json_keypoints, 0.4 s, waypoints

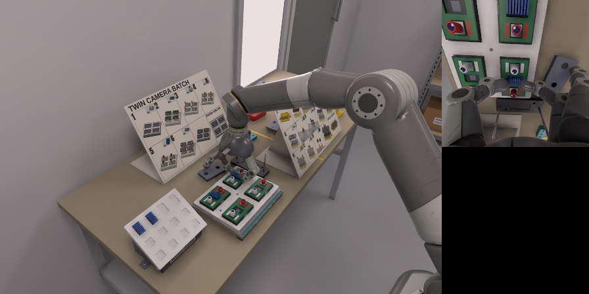R 702 -57 55, 0 0 -100, 99 14 0, 22, tips 0 -26 158, 30 110 168, 0 19 160, -30 116 164. Base. Camera 166 517 739, 59 -55 -59, -68 -73 0
{"arm": {"points": [702.0, -56.6, 174.5, 681.0, -60.1, 54.6, 722.6, -54.0, 54.5], "thumb": [0.0, -26.0, 158.3], "index": [30.3, 110.4, 167.9], "middle": [0.0, 19.3, 160.2], "ring": [-30.3, 116.1, 164.4]}, "base": [0.0, 0.0, 0.000]}

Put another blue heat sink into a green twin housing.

{"arm": {"points": [701.2, -57.3, 172.9, 680.9, -60.1, 52.8, 722.7, -54.0, 53.1], "thumb": [0.0, -27.5, 158.3], "middle": [0.0, 19.8, 160.2], "ring": [-30.3, 116.8, 164.1]}, "base": [-0.1, 0.0, 0.000]}
